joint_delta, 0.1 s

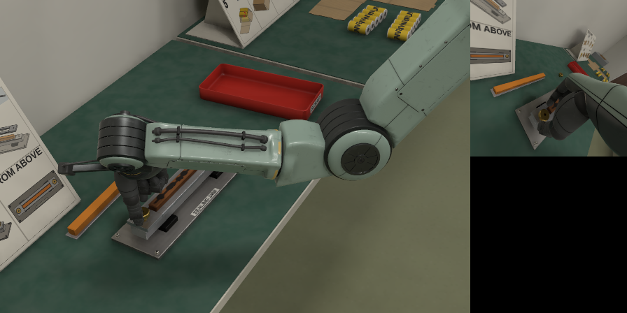R joints -53 33 68 -38 -103 89, 542 402 934, 0 0 -100, 71 -70 0, 25, tips 19 25 148, 20 87 150, 8 52 89, -13 49 79. Torso joints 740. Camera -263 871 1737, 60 -52 -61, -68 -74 -4

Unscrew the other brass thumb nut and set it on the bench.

R500496491502519496498t500502500i500497499m500500500r500500499
